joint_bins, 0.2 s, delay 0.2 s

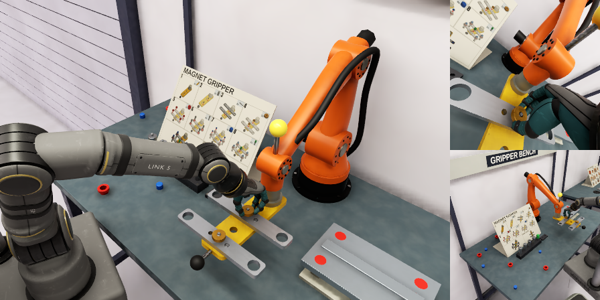R joints -84 -20 -97 114 -21 29 -2, 483 -124 170, 0 1 -100, 100 -6 0, 20, tips 12 22 104, 19 56 106, 3 54 104. Torso joints 554. Base. Camera 123 -597 782, 42 68 -60, 86 -52 1

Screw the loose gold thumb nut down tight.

89 128 103 125 77 152 222 18 128 128 128 128 128 128 128 128 128 128 128 128 128
